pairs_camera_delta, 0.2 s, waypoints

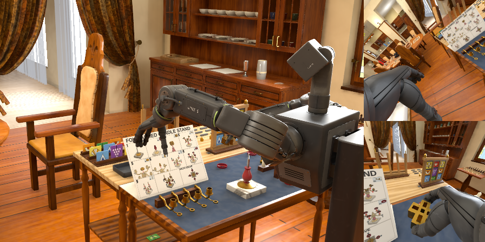R 233 94 2131, -55 76 35, 23 -27 93, 53, tips 12 7 105, 19 72 105, 5 72 105, -8 35 48, -18 34 44. L -84 80 1282, -2 96 28, 71 21 -67, 81, tips 13 10 103, 18 -89 104, 3 -90 105, -11 -90 102, -24 -88 86. Base. Camera 918, 3 -96 -28

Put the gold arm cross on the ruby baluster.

R: position x=+25 y=-2 z=-28 rotation rx=+0.3 ry=-12.0 rz=-3.6 grip=-15 thumb thumb_x=+2 thumb_y=+24 thumb_z=-4 index index_x=-1 index_y=-11 index_z=-1 middle middle_x=+0 middle_y=-13 middle_z=-3 ring ring_x=+0 ring_y=+0 ring_z=+0 little little_x=+0 little_y=+0 little_z=+0 | L: position x=+0 y=+0 z=+0 | base forward=+0 left=+0 turn_left=+0.0
